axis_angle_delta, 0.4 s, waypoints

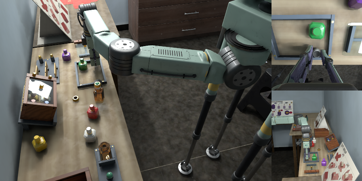R 498 -559 38, 1 0 -100, -29 -96 0, 23. Camera 804 322 699, -38 -62 -69, -85 52 0

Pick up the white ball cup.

position: 0.7 1.8 8.8; rotation: 0.97 0.13 -0.19 0.1; gripper: 1.4
